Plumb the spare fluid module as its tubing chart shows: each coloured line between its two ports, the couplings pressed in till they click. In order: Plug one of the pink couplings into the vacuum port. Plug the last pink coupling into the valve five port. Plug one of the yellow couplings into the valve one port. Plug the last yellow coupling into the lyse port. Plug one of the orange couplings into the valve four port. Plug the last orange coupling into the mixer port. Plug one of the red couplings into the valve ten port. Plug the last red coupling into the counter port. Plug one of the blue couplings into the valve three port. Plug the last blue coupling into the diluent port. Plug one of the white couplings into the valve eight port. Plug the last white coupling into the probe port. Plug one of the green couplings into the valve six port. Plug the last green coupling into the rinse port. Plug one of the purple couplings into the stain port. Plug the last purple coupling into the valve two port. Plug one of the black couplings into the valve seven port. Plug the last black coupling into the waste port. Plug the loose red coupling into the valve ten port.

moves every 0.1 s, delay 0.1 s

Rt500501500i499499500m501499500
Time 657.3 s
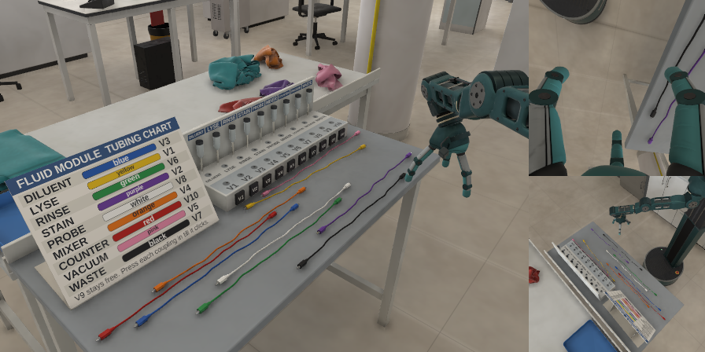C533 R618661494500600500450500587147t500416653i573542653m427542653e613583446

Rt500505500i493496501m507496501
Rt500524506i478487506m522487506
Rt500533507i478487505m522487505
Rt500533505i478487503m522487503
Rt500537499i478487501m522487501
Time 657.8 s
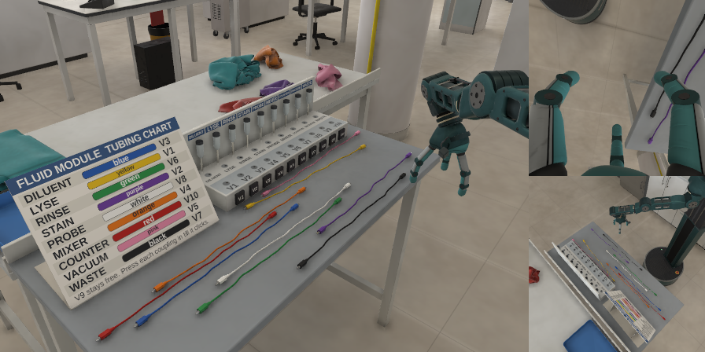C533 R618661494500600500450500587112t500436658i556533657m444533657e613583446

Rt500539492i478487499m522487499
Rt500539486i478487497m522487497
Rt500536481i479488495m521488495
Rt500532476i485491496m515491496
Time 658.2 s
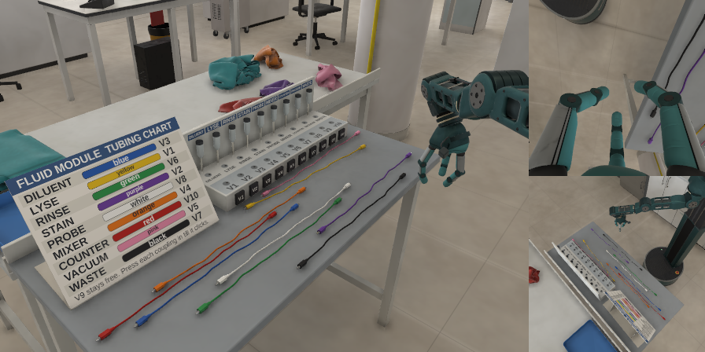C533 R618661494500600500450500587041t500484652i531518657m469518657e613583446

Rt500526475i491495497m509495497
Rt500521477
Rt500516480
Rt500510484
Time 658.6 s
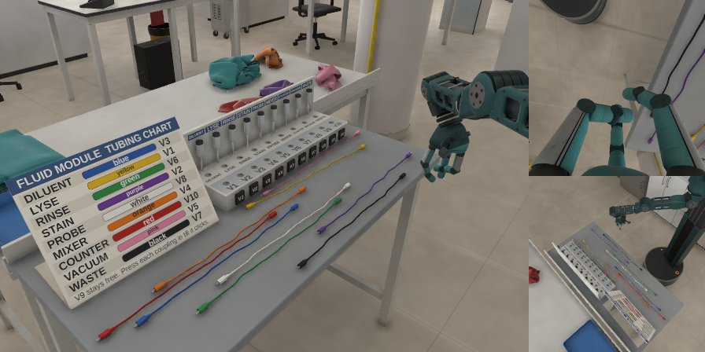C533 R618661494500600500450500587021t500520623i516509653m484509653e613583446

R493503501501502501500t500504489
R482508502503505503500
R469513504505508505500t500499496
R457516505506511507500t500499496
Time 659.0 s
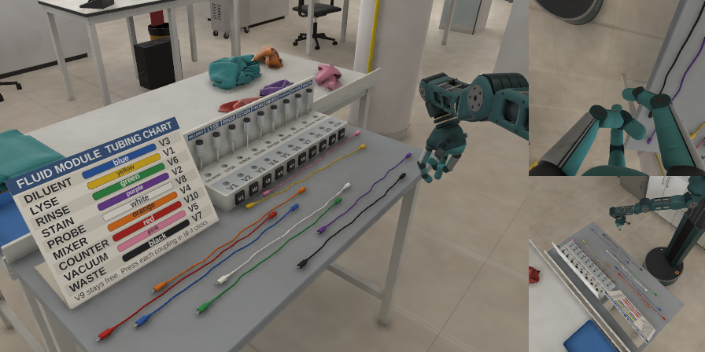C533 R615663494498600502453497588027t500529607i516509653m484509653e612584446

R450519504506513508500
R448517503506514508500
R447513501505515508500e482516494
R446510499503515508500t500500501e482516490
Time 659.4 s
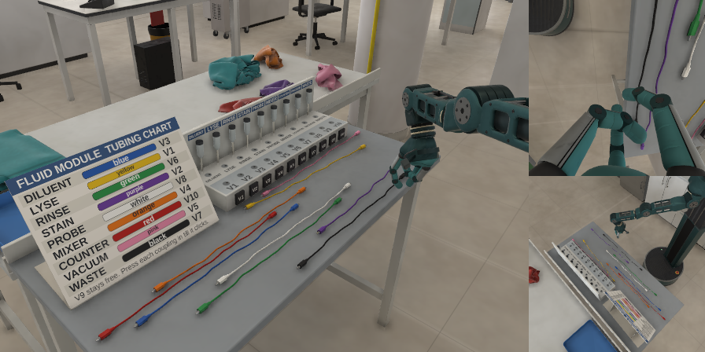C533 R595670496490599512470485594027t500528603i516509653m484509653e606590444

R446507495501515508500e482516490
R446504492500516508500
R446502489499516508500t500501502
R447502486497516508500
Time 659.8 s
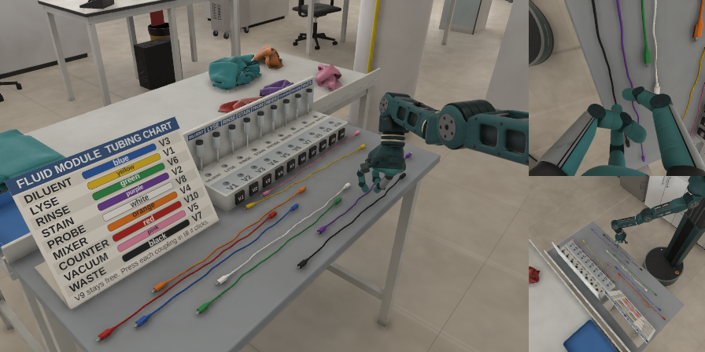C533 R572673495483597518495481598027t500529604i516509653m484509653e598598440

R449501482496516509500t500501502
R451501478496516509500
R454501471495516508500t500500501
R458500465494516508500
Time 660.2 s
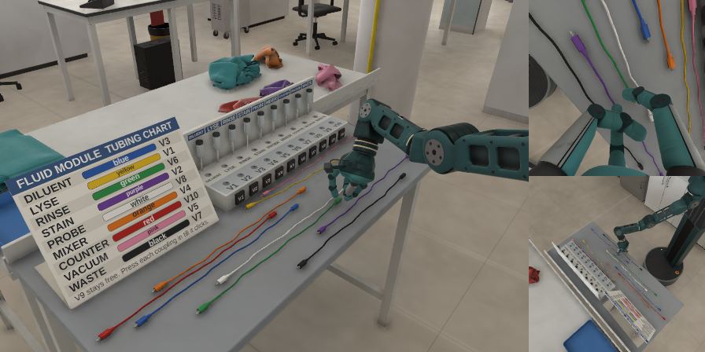C533 R550673487476595518520487597027t500530606i516509653m484509653e591608433

R465500459494515508500
R472499453494514508500
R480497449494512507500
R487496447493511506500
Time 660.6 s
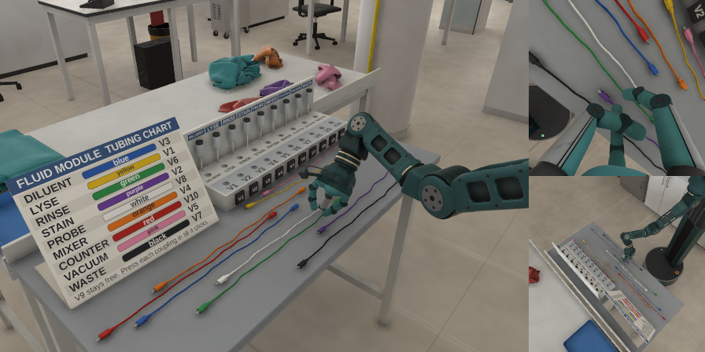C533 R534673471470594516542498591027t500530607i516509653m484509653e589625419

R492495447493510506500
R495494446494509506500
R498493445494508505500
R500493445494507505500
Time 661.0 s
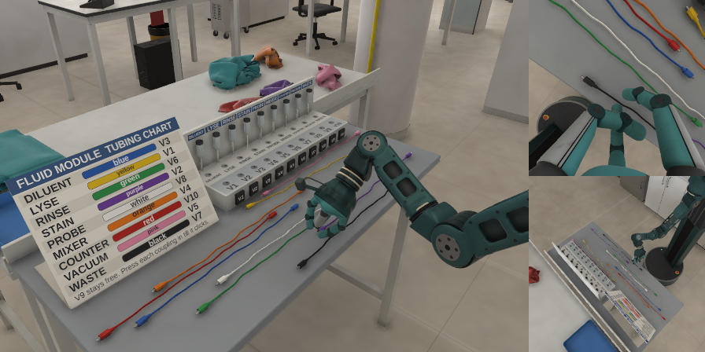C533 R529670448464592513555510583027t500530607i516509653m484509653e593640402

R502492446494507505500
R504492446493507504500
R505491447493506504500
R505491446494506504500
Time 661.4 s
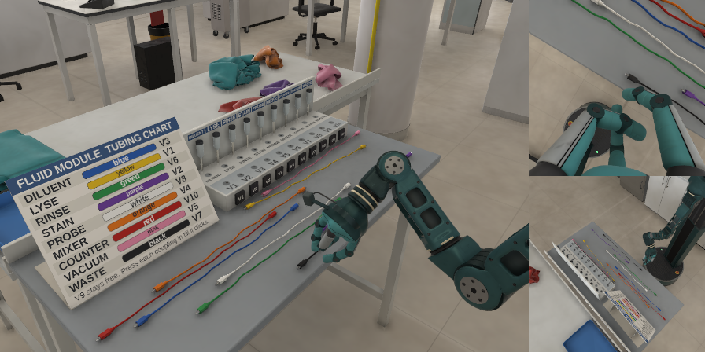C533 R530667424459591509562520576027t500530607i516509653m484509653e600648386

R505491447494506504500
R506490447494506504500
R506491454494505504500
R505493463495504504500
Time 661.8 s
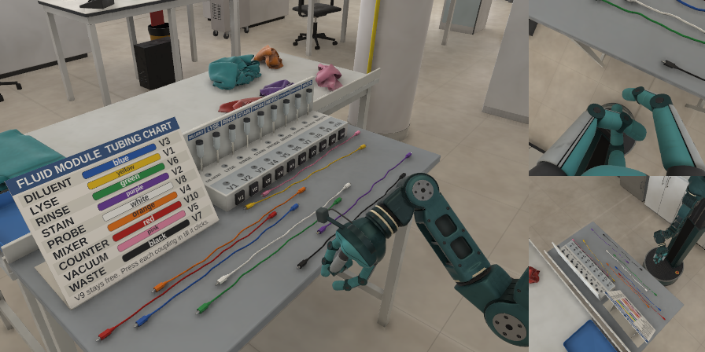C533 R532663401455589505567530567027t500530607i516509653m484509653e609653371

R503496477
hold
R500500499
hold
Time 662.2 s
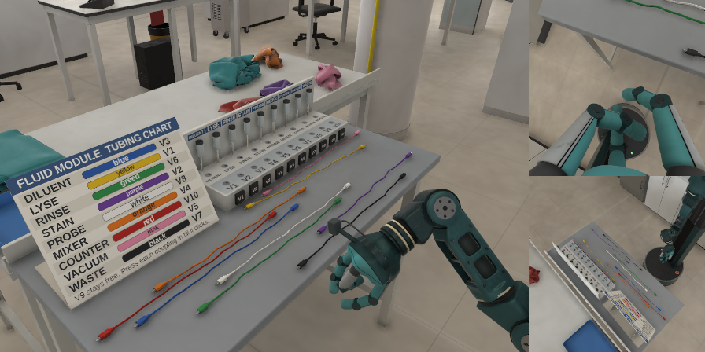C533 R533661390452588504569535564027t500529607i516509653m484509653e615654365

hold
B503500499
B509500495
B518500489
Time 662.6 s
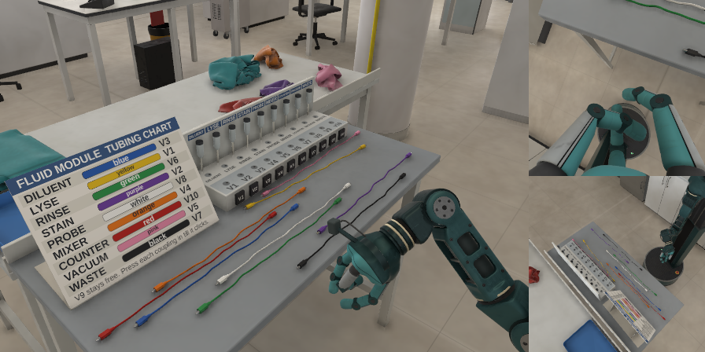C533 R533660391452588503569535564027t500530607i516509653m484509653e615654365

B528500483
B537499479
B545499474
B552499471
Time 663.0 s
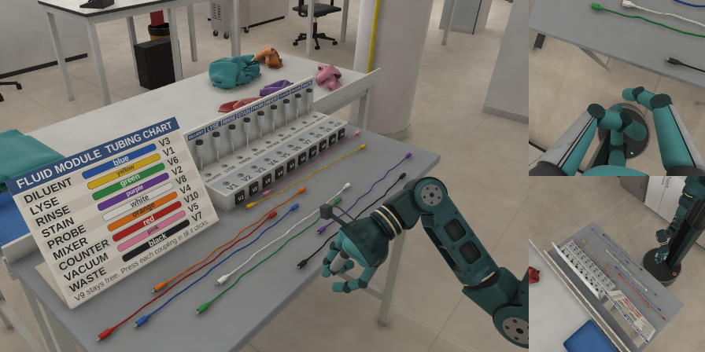C533 R530660404452588506571535561027t500529607i516509653m484509653e610654375

B559498467
B564498464
B568498462
B570498461
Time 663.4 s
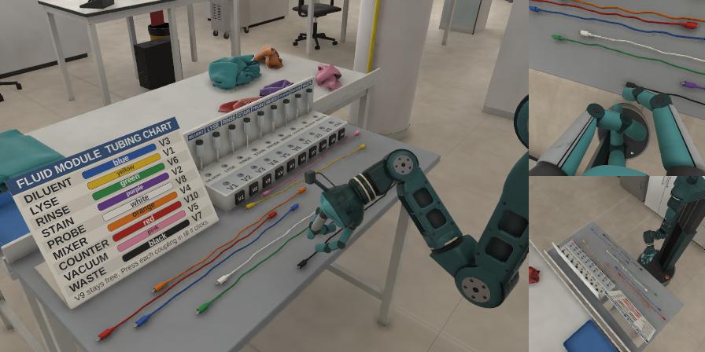C533 R525660435453588510577535554027t500530607i516509653m484509653e602654398

B571497459
B571497460
B570497461
R501500500 B567498464
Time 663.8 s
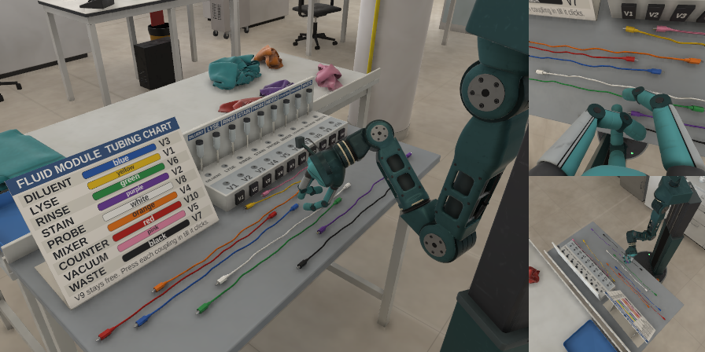C533 R523661473454588515583535544027t500530607i516509653m484509653e595654428

B564498465
B558498468
B552498470
B545499476
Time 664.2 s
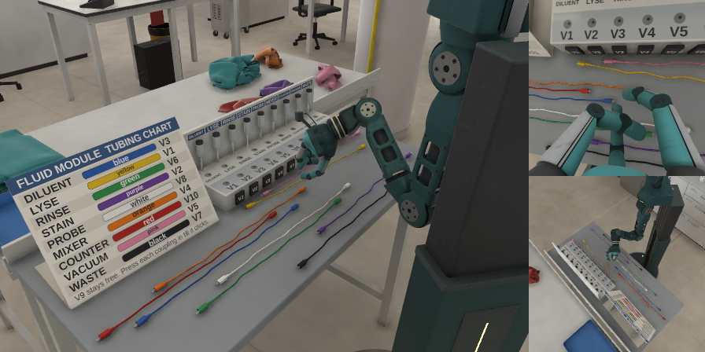C533 R525661509456588520587535535027t500530607i516509653m484509653e592654455

B537499480
B528499485
B518499490
B509499496
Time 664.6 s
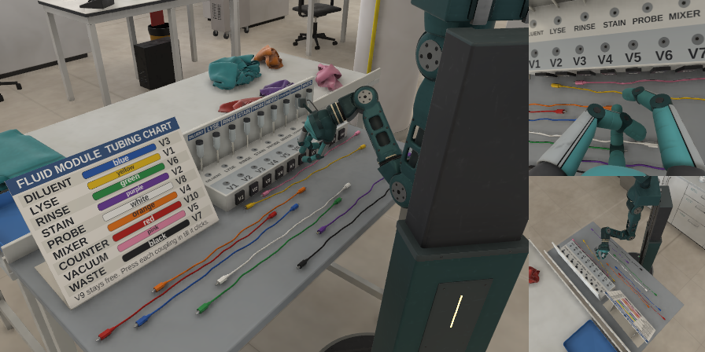C533 R528661529458588523589535529027t500530607i516509653m484509653e592654472

hold
hold
hold
hold
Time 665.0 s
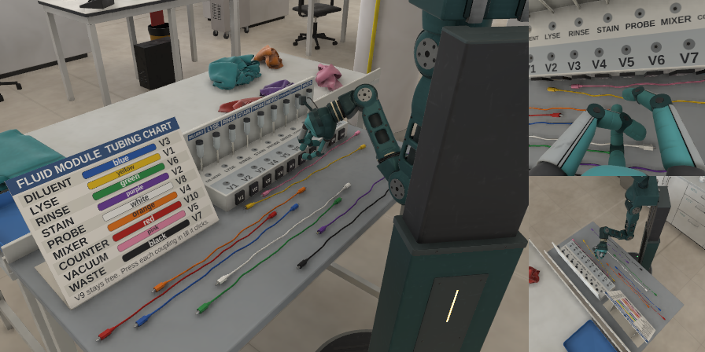C533 R529661531458588523589535529027t500529607i516509653m484509653e592654474

hold
R495504493495500503500 B500500500
R491507484490501507500
R487510478486501510500
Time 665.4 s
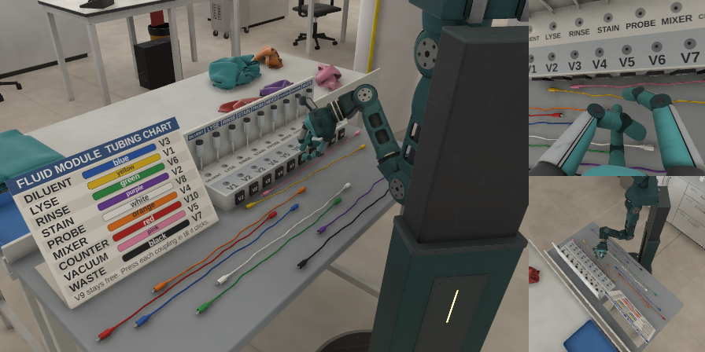C533 R528661531456587521588537528027t500530607i516509653m484509653e592654473

R485511477485501511500
R481514480485501511500
R478517484486501510500
R477520489489501508500
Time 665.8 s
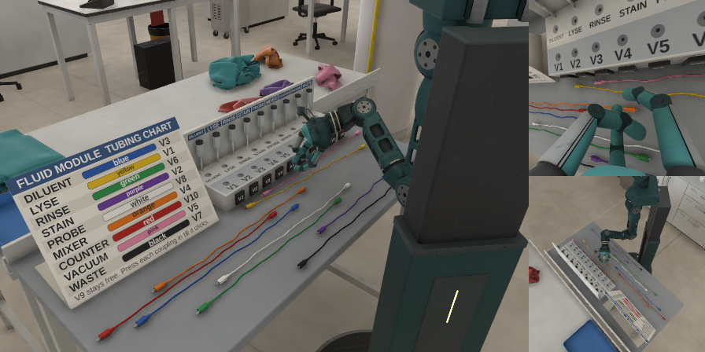C533 R521666521444583504582555517027t500529607i516509653m484509653e595654467

R478520494492501506500
R483517498495501504500
R489513500
R495507500499500501500
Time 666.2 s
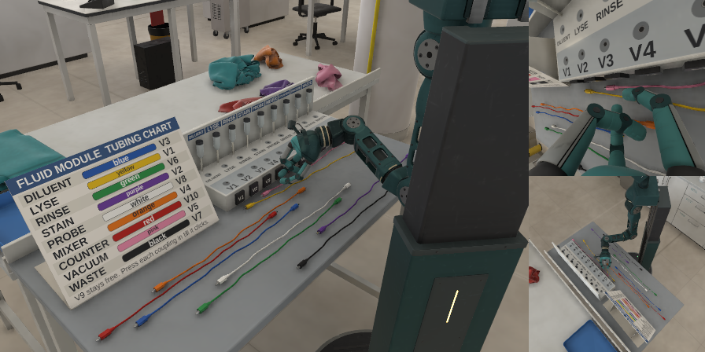C533 R512674517437577494577564508027t500530607i516509653m484509653e595654467

hold
hold
R492506498
R484513496501500500500
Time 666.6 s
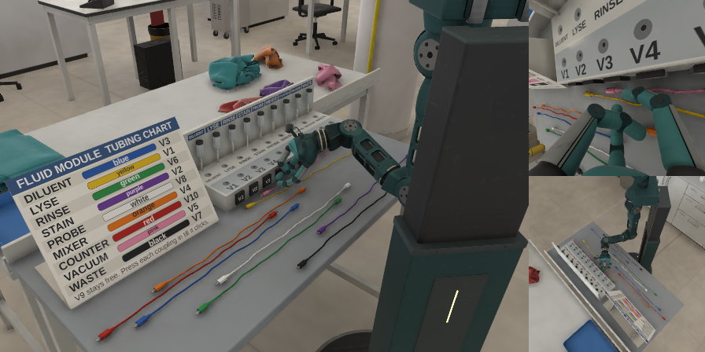C533 R510676517436577493576564507027t500530607i516509653m484509653e595654467

R486515496
R494513498
R499511500
R500509500
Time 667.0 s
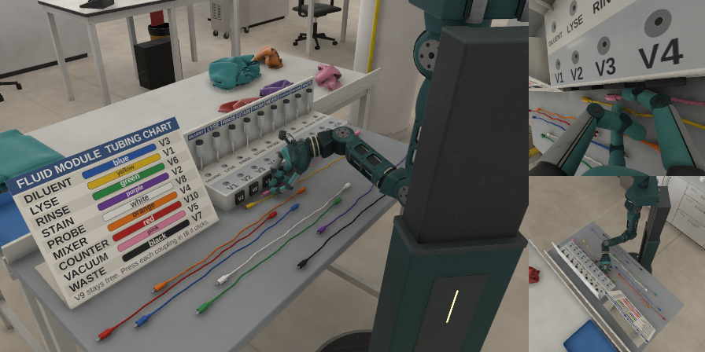C533 R505681516436577494576564508027t500530607i516509653m484509653e595654468

R502505498
R504504497
R507504495
R509503493
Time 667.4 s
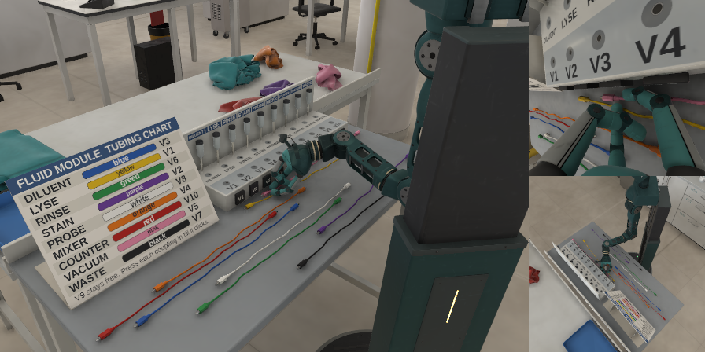C533 R506683515436576494576565508024t500530607i516509652m487507651e595654467

R512502489
R514502487i501501501
R515502486i502501502
R514501487
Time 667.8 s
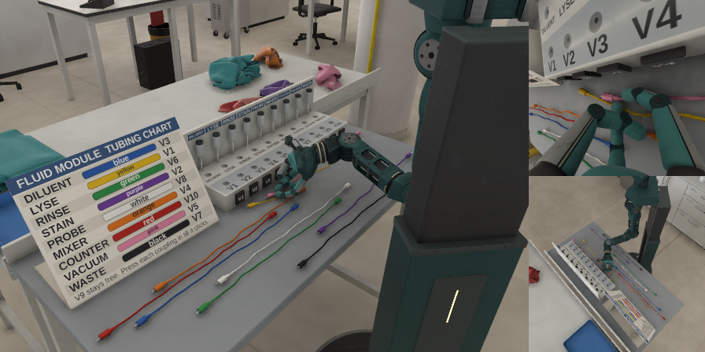C533 R510683512436576494576565508023t500529607i515509652m489507650e599653462

R508495492i503502503
R503487497i504502502
R503480501i501501500
R506479502i499499498
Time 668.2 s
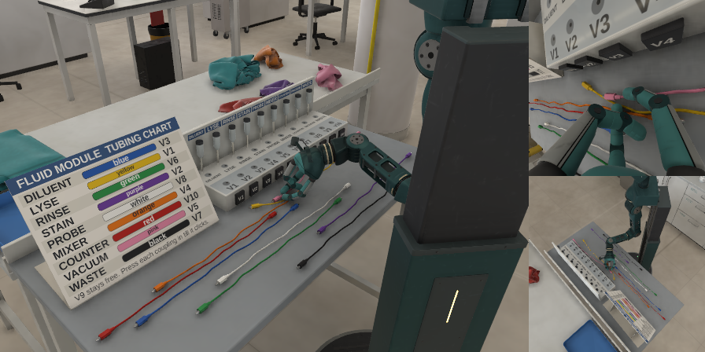C533 R514681508436577494576564508027t500530607i517510655m485509652e601653459

R505487500i498499498
hold
R501500500
hold
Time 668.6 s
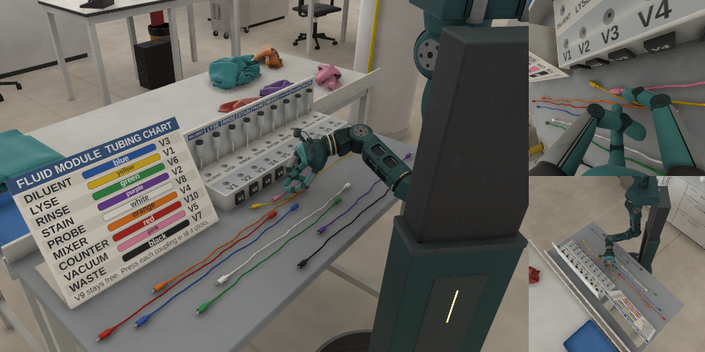C533 R516675509436577494576564508027t500530607i516509653m485509652e601653458

hold
R497503500500493500500
R494506501500485500500
R493507502499482500500
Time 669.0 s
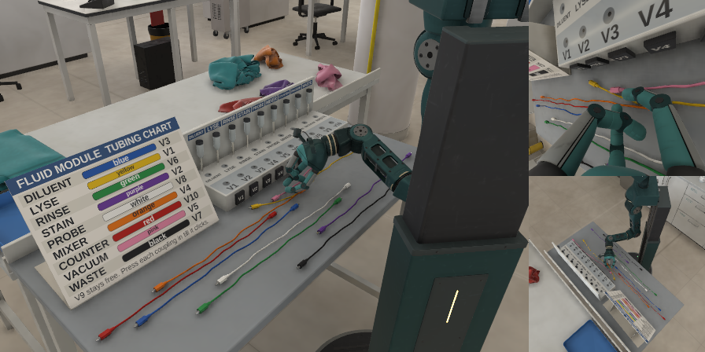C533 R515676509436577492576564511027t500529607i516509652m485509652e600653460

R493507502499482500500
R493507502500482500500
R494507501500482500500
R494507501500482499500
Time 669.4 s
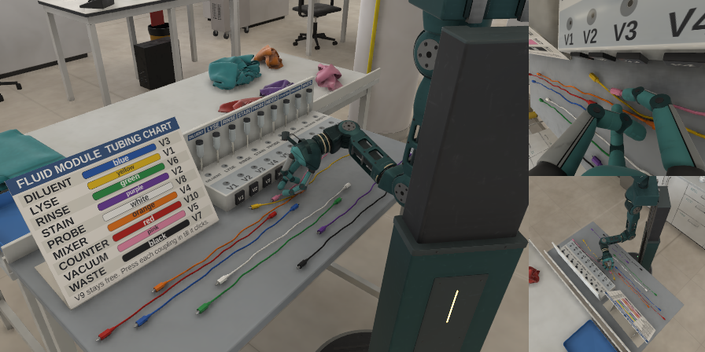C533 R513679509441576475570564530027t500530607i516509652m485509652e592654472

R494507501500483499500
R495509500500489500500
R497510498
R499509498
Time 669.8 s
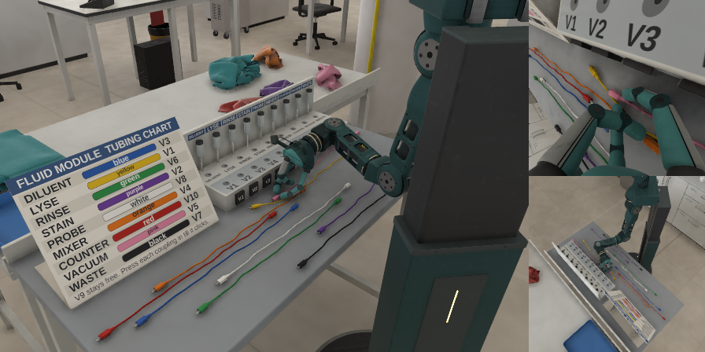C533 R510682509448577463562564545027t500530607i516509652m485509652e586653482

R499509499
R498509500
R498508500500500499500i501501501
Ri503502503
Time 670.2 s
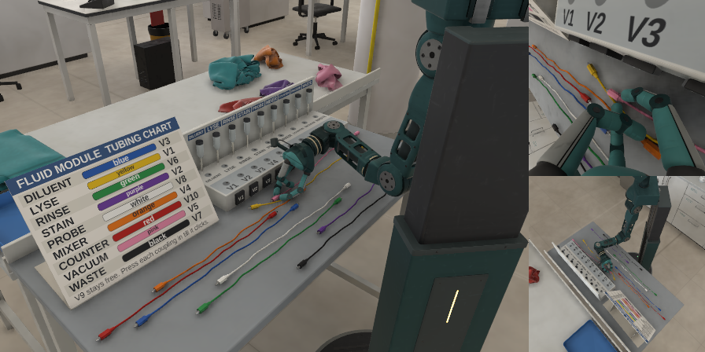C533 R511683508448576462561565545023t500530607i514508651m488507650e586652482

Ri504503504
Ri506504505
Ri503502503m513493496
Ri502501501m518490488
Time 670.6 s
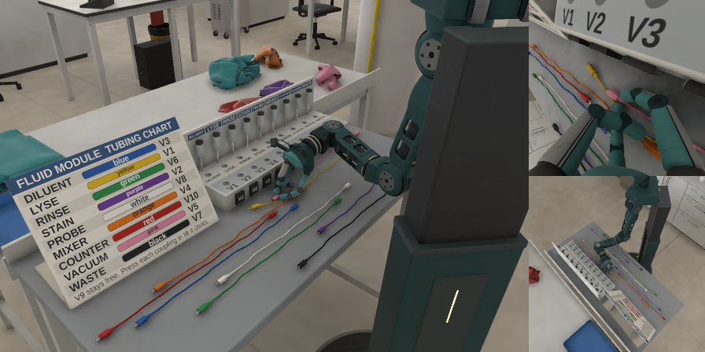C533 R511683508448576462561565545022t500530607i513507652m488507650e586652482

Rt500500499i502501500m518490487
Ri486492491m517490486
Rt500500499i482490487m517490486
hold
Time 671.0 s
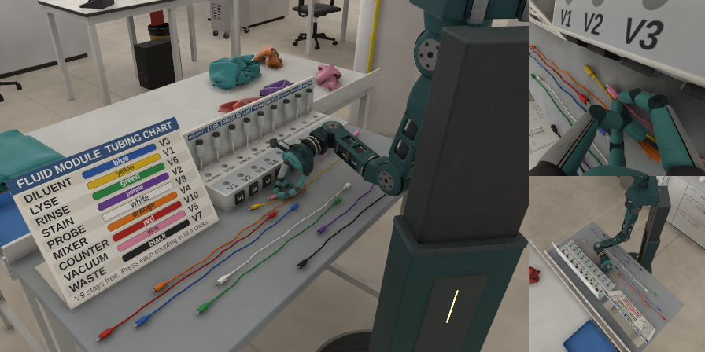C533 R510684509448576462561564546015t500530606i511506650m495503647e586653482

Rt500500501
Ri484491490m517490486
hold
Ri485491490
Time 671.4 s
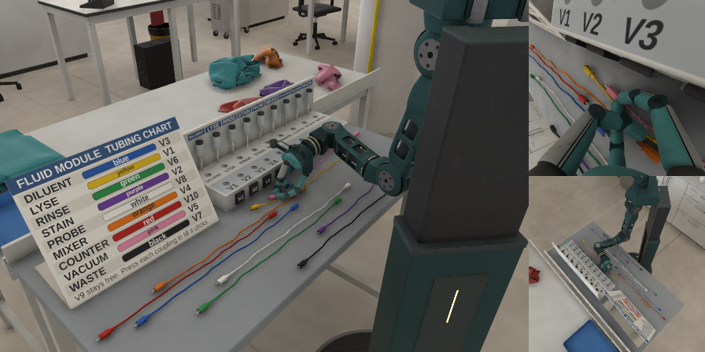C533 R510684509448577462561564546014t500530606i510506648m494503647e586653482

hold
hold
R500493499
R501482499
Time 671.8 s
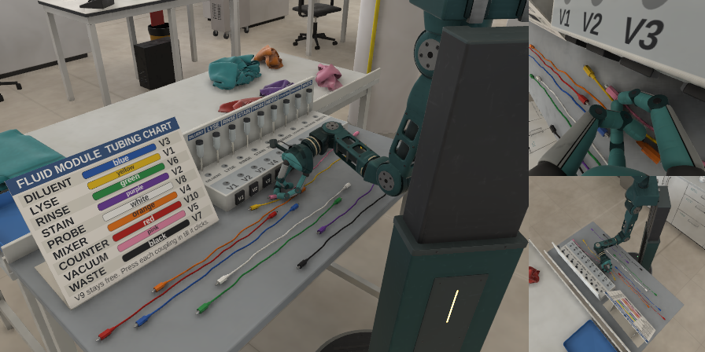C533 R510684509448577462561564546014t500530607i509505648m494503647e586653482

R501473501
R502473502
R501482502
hold
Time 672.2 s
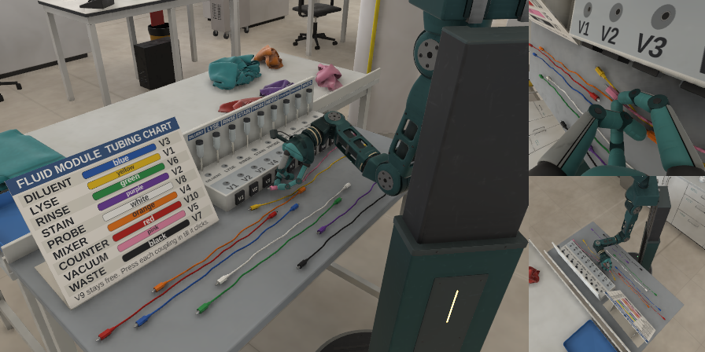C533 R511675509448577462562564545014t500530607i510506648m495503647e585652483

hold
hold
R501493505505499501500
R502486509512497502500
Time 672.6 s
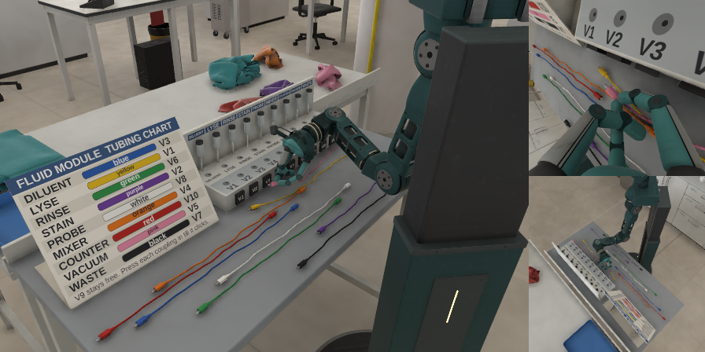C533 R510673509448577462562564545014t500529607i510506648m495503647e585652483

R501483513516496503500
R500483515518495504500
R500485517519495504500
R500487517519495503500
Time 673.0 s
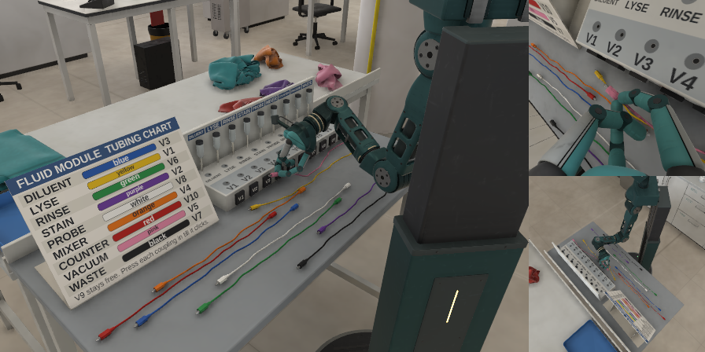C533 R511667514447581476557555561014t500530607i510506648m495503647e584652486

R499489518518495503500
R498491519518495503500
R498494520519496503500
R498495520519496503500
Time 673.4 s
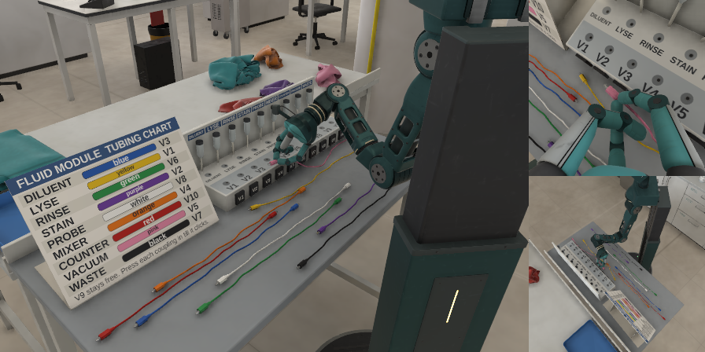C533 R510662523444582495549539578014t500530607i510506648m495503647e582651489

R498496520519495503500
R498497521519495503500
R499499522519495503500
R499500522519494503500
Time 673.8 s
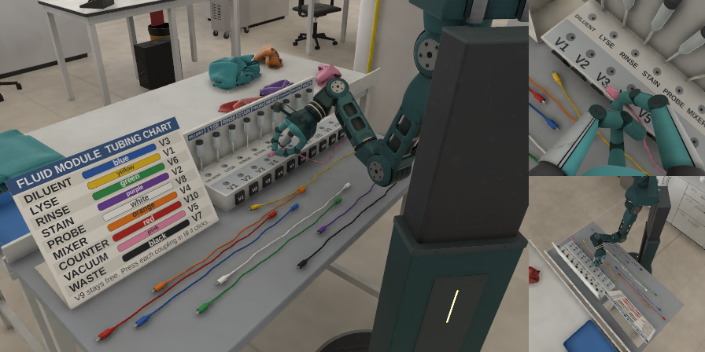C533 R509661532440579513542517589014t500530607i510506648m495503647e581650490

R500501522518494502500
R501501523518494502500
R501500523519494502500
R502500524519494501500
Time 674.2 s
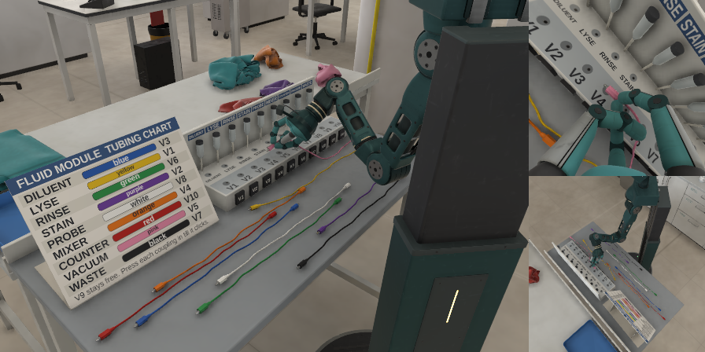C533 R509661542435571528534494594014t500530607i510506648m495503647e581650492

R504500524518493501500
R505501524518492501500
R506501525518492500500
R507500525518492499500
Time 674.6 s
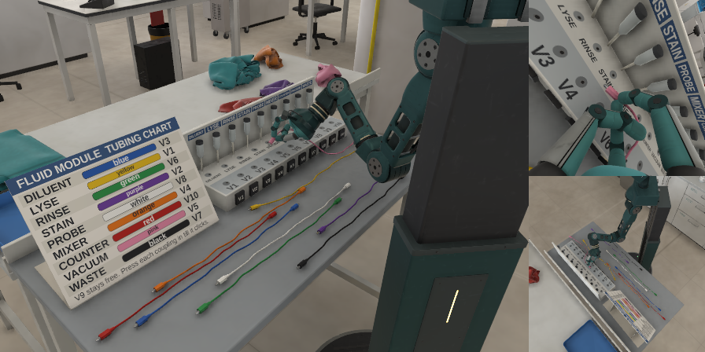C533 R511660552430560539524469592014t500529607i510506648m495503647e582650493

R509500525517491499500
R510500525517491499500
R512500525517490498500
R513500524517490497500
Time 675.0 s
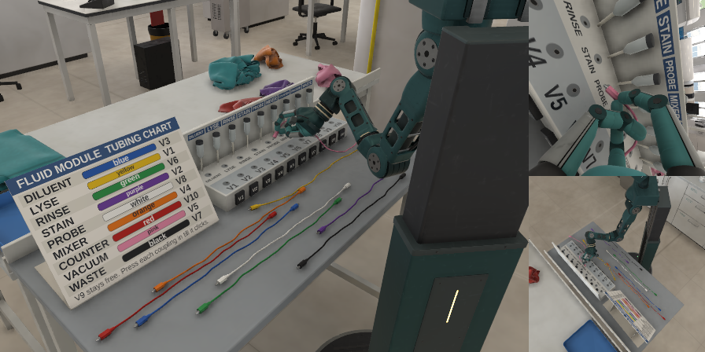C533 R514660563425550543512446583014t500530607i510506648m495503647e582648497

R514499525516490497500
R515499525516489497500
R516499525516488496500
R518499524515488495500
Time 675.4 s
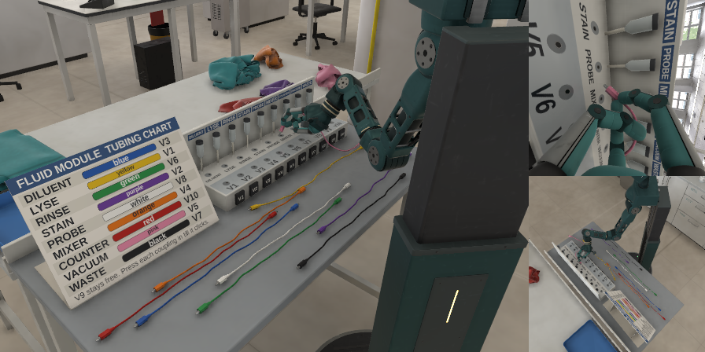C533 R520660574420543542498428569014t500530607i510505648m495503647e583646503

R519498524514488494500
R520498524514488494500
R520497523514488493500
R520496523513488493500
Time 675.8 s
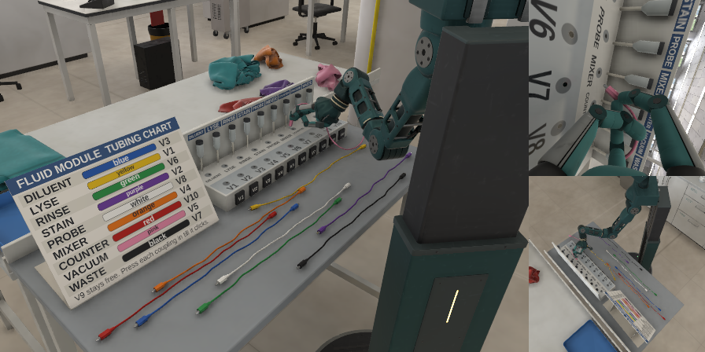C533 R528659584416541536481416550014t500530607i509505648m495503647e585643511

R520494523513487493500
R521494523513487492500
R520494523513488492500
R518496523512488492500
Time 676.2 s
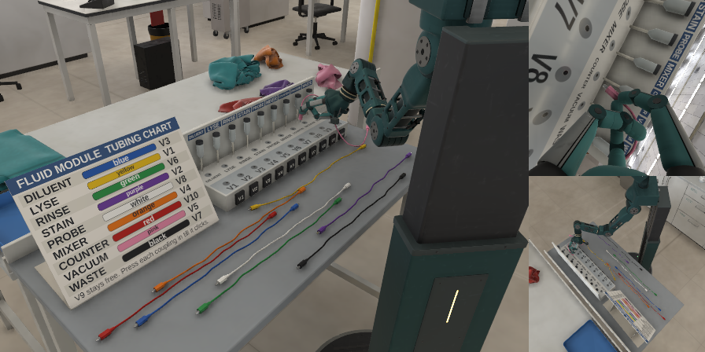C533 R536657593414543528464411528014t500530607i509505648m495503647e587637520

R513502519509490494500
R509508515507493495500
R504511509504496497500
R501510505502498498500
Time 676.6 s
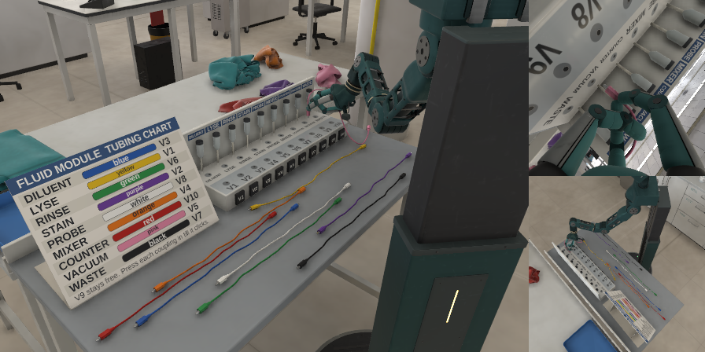C533 R542658601415547521453412509014t500529607i509505648m495503647e589632527

R500506502
hold
hold
hold
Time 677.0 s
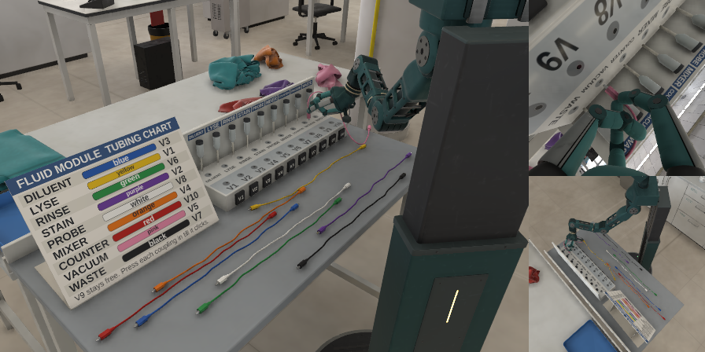C533 R543661603415549520452413507014t500530607i509505648m495503647e589631528

hold
R498504501501500501500
R496508503501500502500
R495508504
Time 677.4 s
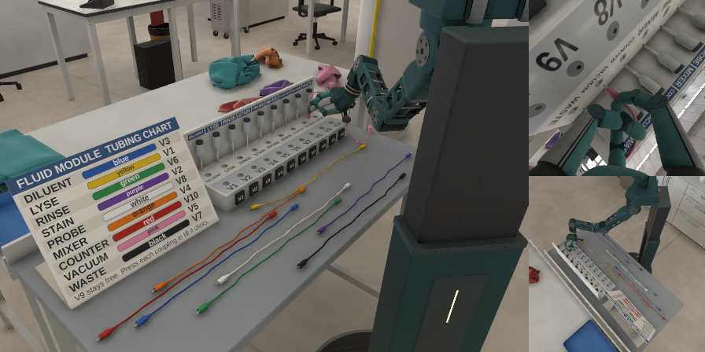C533 R542662603415548521452412506014t500530607i509505648m495503647e589631527

R495506504500501501500
R495505504
R496505503
R499505502
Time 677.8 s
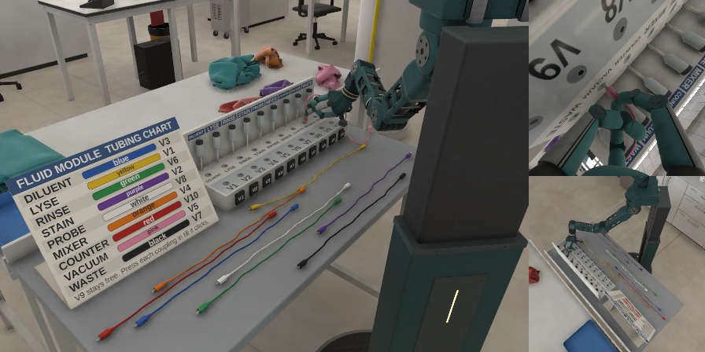C533 R540665605414546521454412507014t500530607i509505648m495503647e588630528

R501505500
hold
hold
hold
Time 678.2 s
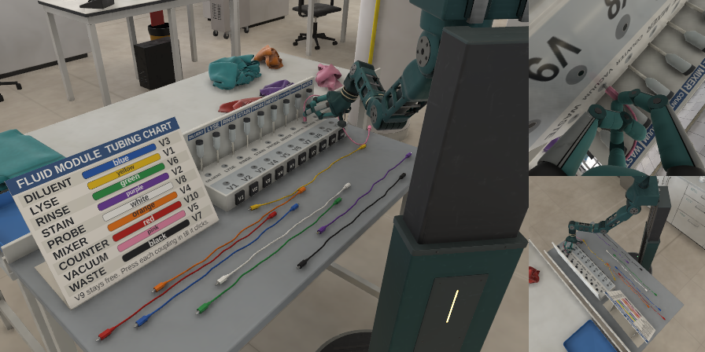C533 R540665605414546522454411506014t500530607i509505648m494503647e588630528

R500500499
R500496499
R500493500
R502492500
